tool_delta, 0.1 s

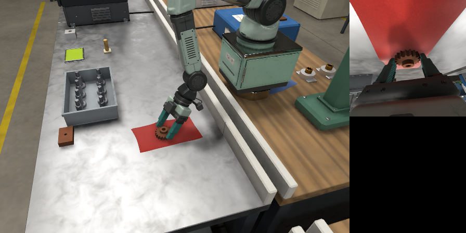R -31 674 667, -47 83 -31, 54 -1 -84, 65. Camera 1557, 1 67 74, 100 -1 0

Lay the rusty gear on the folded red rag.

R500500500500500500521
